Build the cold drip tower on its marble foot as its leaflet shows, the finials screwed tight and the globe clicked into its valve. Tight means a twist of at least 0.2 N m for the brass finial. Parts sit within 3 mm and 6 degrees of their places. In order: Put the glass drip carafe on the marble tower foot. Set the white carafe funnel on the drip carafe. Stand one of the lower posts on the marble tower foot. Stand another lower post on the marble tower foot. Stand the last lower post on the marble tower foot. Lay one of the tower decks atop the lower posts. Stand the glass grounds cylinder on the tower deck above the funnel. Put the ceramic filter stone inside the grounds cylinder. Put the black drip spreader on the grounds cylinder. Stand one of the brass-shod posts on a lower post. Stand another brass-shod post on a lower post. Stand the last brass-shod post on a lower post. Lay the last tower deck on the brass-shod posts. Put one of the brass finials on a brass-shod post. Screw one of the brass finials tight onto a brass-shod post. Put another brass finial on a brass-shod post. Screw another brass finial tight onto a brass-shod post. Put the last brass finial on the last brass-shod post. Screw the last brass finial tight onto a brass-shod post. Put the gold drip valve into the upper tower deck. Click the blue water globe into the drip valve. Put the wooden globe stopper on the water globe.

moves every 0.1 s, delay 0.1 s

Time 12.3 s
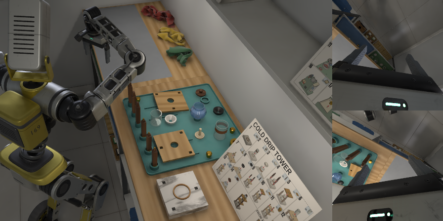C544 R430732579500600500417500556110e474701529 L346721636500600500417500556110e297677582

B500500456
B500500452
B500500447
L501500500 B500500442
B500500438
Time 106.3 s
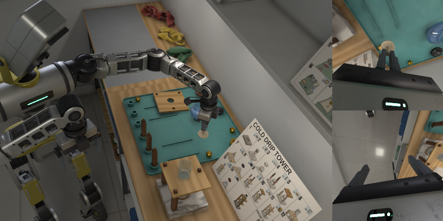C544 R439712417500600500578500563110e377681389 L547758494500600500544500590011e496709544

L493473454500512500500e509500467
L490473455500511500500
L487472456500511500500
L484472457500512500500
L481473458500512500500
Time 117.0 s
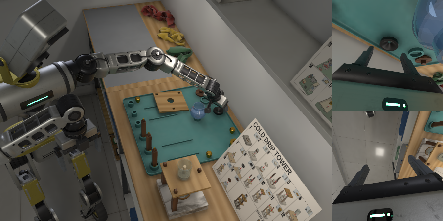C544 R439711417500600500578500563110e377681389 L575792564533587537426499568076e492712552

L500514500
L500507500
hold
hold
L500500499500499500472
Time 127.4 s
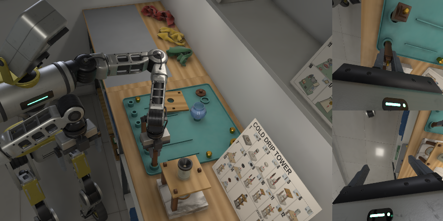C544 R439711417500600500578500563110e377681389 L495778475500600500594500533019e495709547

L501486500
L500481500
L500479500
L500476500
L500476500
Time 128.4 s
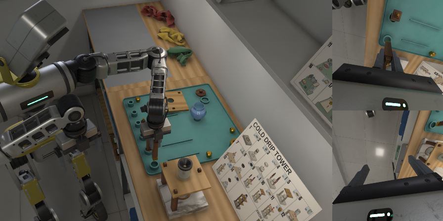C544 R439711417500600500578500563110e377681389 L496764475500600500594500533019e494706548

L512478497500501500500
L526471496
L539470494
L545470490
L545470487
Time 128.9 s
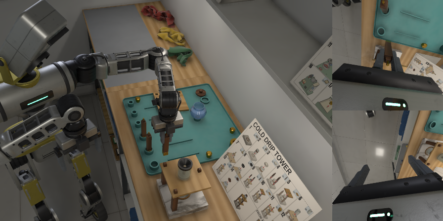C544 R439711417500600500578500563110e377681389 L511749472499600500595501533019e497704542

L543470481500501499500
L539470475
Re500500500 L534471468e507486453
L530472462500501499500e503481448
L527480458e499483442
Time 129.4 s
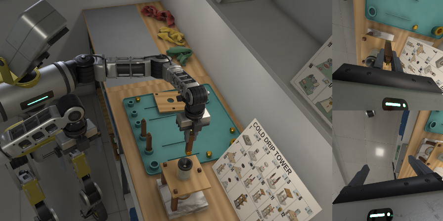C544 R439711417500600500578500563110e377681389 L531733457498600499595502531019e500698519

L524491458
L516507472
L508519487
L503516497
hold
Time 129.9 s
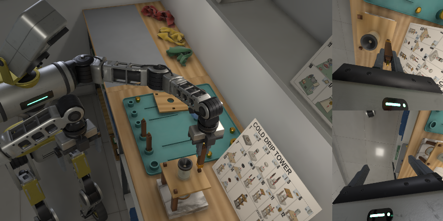C544 R439711417500600500578500563110e377681389 L538736445499600499595501531019e498697503

hold
hold
hold
L500502500501501500500
L500504500
L500505500501500499500
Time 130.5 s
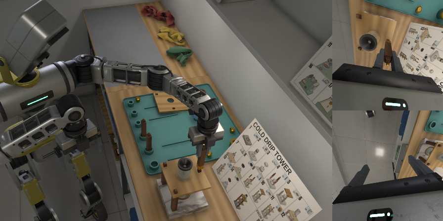C544 R439711417500600500578500563110e377681389 L538737445500600500595500530019e498698503

L501505500
L500504500
L500504499
L500504500
L500505500
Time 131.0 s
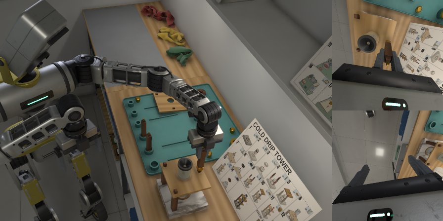C544 R439711417500600500578500563110e377681389 L538739445500600501595499530019e498699503

L500505500
L500504500
L500504500
L500504500
L500504500
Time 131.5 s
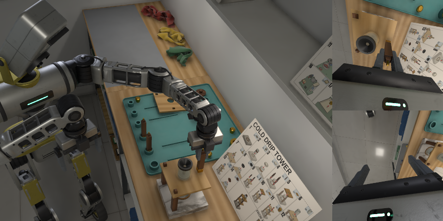C544 R439711417500600500578500563110e377681389 L538742445500600501595499530019e498700503

hold
hold
L501502500500500500517
hold
hold
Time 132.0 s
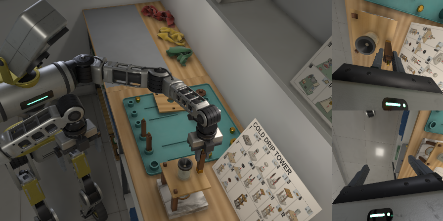C544 R439712417500600500578500563110e377681389 L538743445500600501595499530036e498700503

hold
L499499500
hold
hold
hold
L500491500
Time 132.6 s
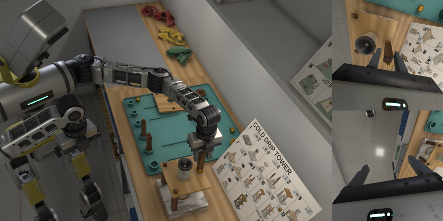C544 R439711417500600500578500563110e377681389 L538743445501600501595499530036e498700504

L500481500
L500476500
L500475500
L499475501500501500500
L497477503500504500500
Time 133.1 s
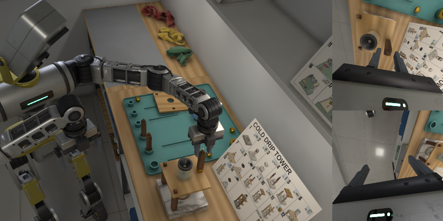C544 R439711417500600500578500563110e377681389 L538730445501600500595499530036e498695502

L490487510500509500500
L483497518500514501510
L480507522500517501500e506507535
L479511521500518500500
L479513521500518500500
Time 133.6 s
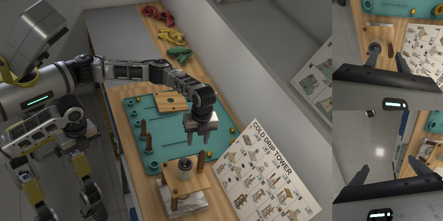C544 R439712417500600500578500563110e377681389 L530729454501600500600499505046e500697516

L479514521500518501500
L480514521500518501500
L479514521500518501500
L479514521500518501500
L479513520500518501500
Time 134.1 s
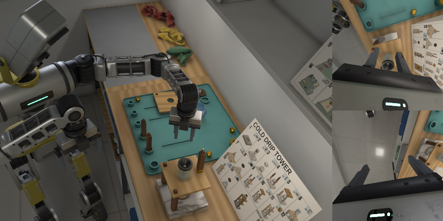C544 R439711417500600500578500563110e377681389 L518737465501600500596499471046e499701532

L480513521501518500500
L480514521501518500500
L480513521500518501500
L479513521500517501500
L479513521500517501500
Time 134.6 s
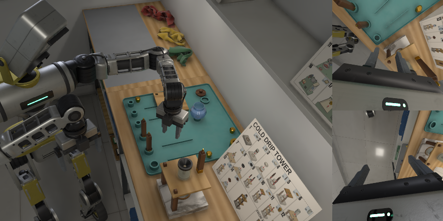C544 R439711417500600500578500563110e377681389 L507744477500600500580500441046e495703547

L480513520500518501500
L480513520500518500500
L479514521500518500500
L479514521500518501500
L480513521500517501500
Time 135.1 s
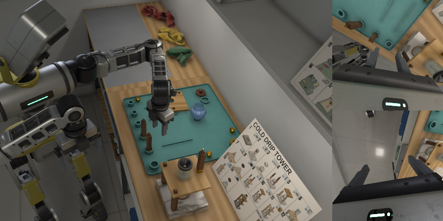C544 R439711417500600500578500563110e377681389 L496752488500600500556500417046e488702560

L481515520500517500500
L483516518500517500500
L488515512501514500500
L494514506501509500500
L498508502500504500500
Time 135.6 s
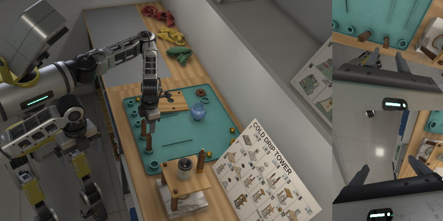C544 R439711417500600500578500563110e377681389 L489760496500600500531500405046e483700568

hold
L500500500
hold
L500502500
L500509500
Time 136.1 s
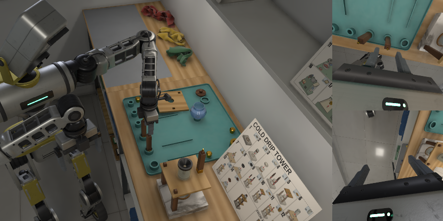C544 R439711417500600500578500563110e377681389 L488761496500600500531500405046e483700568

L500517500
L500524500
L500528500
L500525500500501500500
L500520500
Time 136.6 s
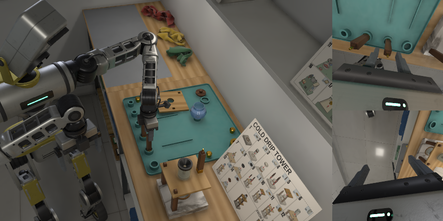C544 R439711417500600500578500563110e377681389 L488773496500600500530500405046e484701566

L500515500
L500511500
L500506500
hold
hold
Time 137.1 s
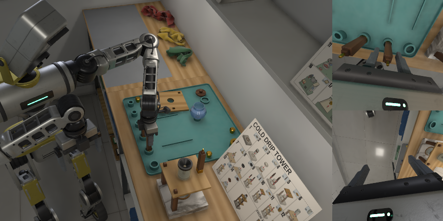C544 R439711417500600500578500563110e377681389 L489778496500600500530500405046e485702565

L500499500500500500460
L500499500500500500460
L500500500500500500460
hold
L500499500
L500493500
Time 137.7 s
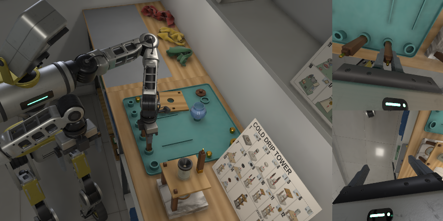C544 R439711417500600500578500563110e377681389 L488778496500600500530500405019e485702565

L500487500
L500482500
L501478500
L500476500
L499477500
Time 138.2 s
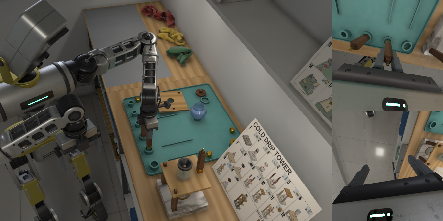C544 R439711417500600500578500563110e377681389 L489768496500600500530500405019e483700567

L500485500
hold
hold
hold
L500490494
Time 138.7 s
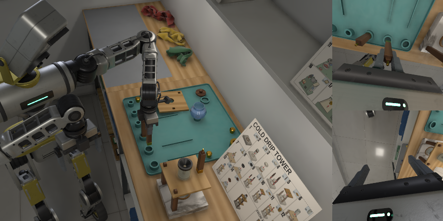C544 R439711417500600500578500563110e377681389 L489764496500600500530500405019e483700567

L501481486
L502478472
L502479459e527510461
L502481451e528507451
L503482449e525503448
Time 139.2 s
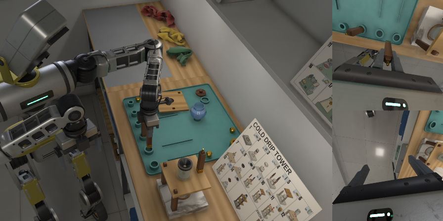C544 R439711417500600500578500563110e377680389 L489753479500600501530501405019e493703551

L505483450499499500500e518503448
L508482450e514500450
L512483451
L516483453
L520482455
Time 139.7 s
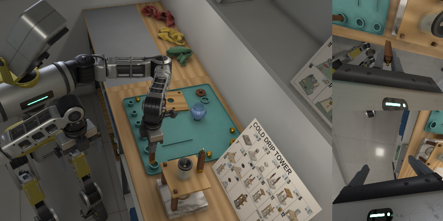C544 R439711417500600500578500563110e377681389 L495743450499600500531500405019e500703523

L524482456
L528483457
L530483459
L531484460
L530488463
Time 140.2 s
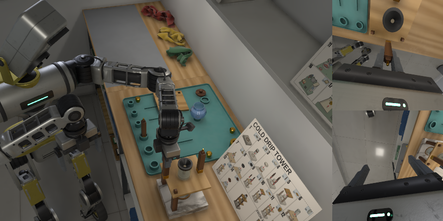C544 R439711417500600500578500563110e377681389 L509734429499600500531501405019e497698498

L522500474
L513510486
L507510495
hold
hold
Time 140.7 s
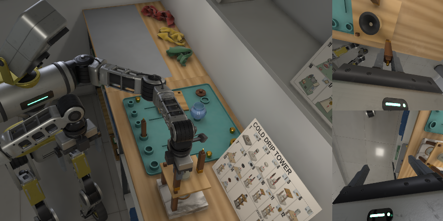C544 R439711417500600500578500563110e377681389 L515736421500600500531500405019e493697488

hold
L500500500
hold
L499502500
L499505500501500500500
L499506500
L500505500
L500504500
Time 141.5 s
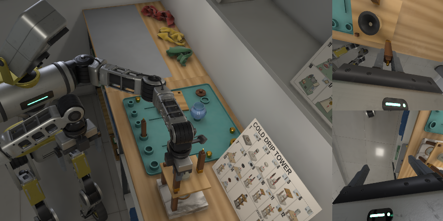C544 R439711417500600500578500563110e377681389 L515738421500600501531501405019e493698488

L500504500
L500504500e501498501
L500504500
L500504500
L500505500
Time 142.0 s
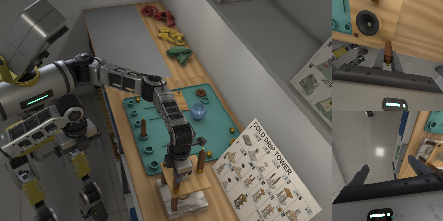C544 R439711417500600500578500563110e377680389 L515740421500600500531501405019e493698489

L500505500
L500505500
hold
hold
L500501500500500500517
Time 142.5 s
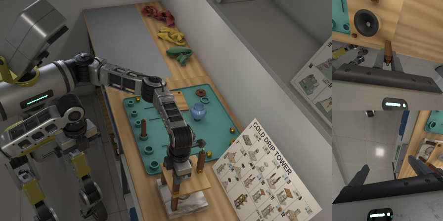C544 R439711417500600500578500563110e377680389 L515742421500600500531501405019e493699489

hold
hold
hold
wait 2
L500491500
L500481500
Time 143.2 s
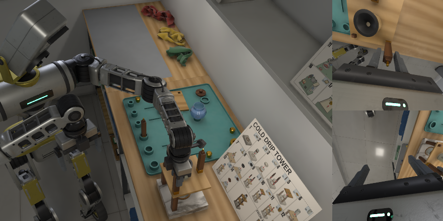C544 R439711417500600500578500563110e377680389 L515740421500600500531500405036e493699489

L500475500
L500474501
L499472501
L497471505
L492477521500500501500e508488523
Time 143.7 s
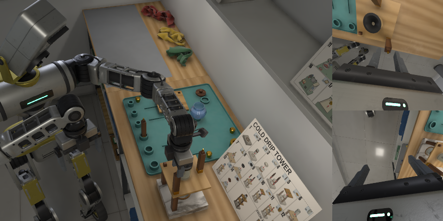C544 R439711417500600500578500563110e377680389 L514727422500600500531500405036e492692488

L488486538499500502510e516490544
L485500547e516499556
L482512548500500502500
L482518548500500503500
L482519548500500503500
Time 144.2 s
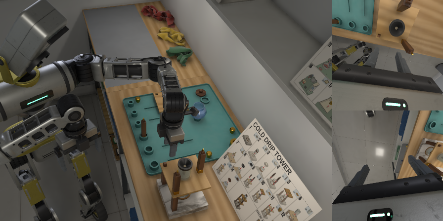C544 R439711417500600500578500563110e377680389 L506727446497600499531500405046e500693515

L483520548500500503500
L482520547500500503500
L482521547500500503500
L483520547
L483520548499500502500
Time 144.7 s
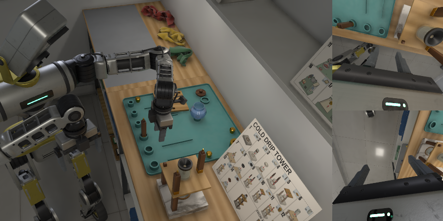C544 R439711417500600500578500563110e377680389 L497738471494600498531500405046e497699542

L482520548499500503500
L482519547
L483519546500500502500
L483519547500500502500
L483519547500500502500
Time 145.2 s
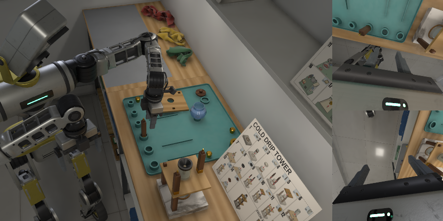C544 R439711417500600500578500563110e377680389 L488748497490599496531500405046e481699570

L484520546500500502500e457496539
L485520543500500502500e456497533
L488520531499500502500e466497522
L493519518
L498511507
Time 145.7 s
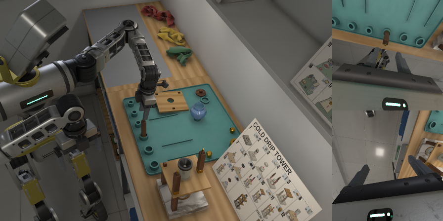C544 R439711417500600500578500563110e377680389 L481760516487599495531500405046e462697585

hold
L500500500
hold
L500502500
L500509501
L500517502501500501500
L501524501
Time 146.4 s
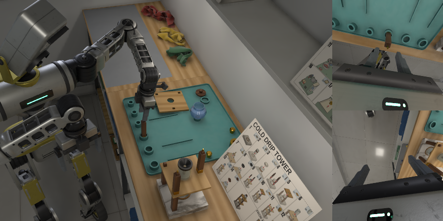C544 R439711417500600500578500563110e377680389 L481764517486599496531500405046e462696585

L501528500
L500525500
L500520500
L500515500
L500511500e502503500
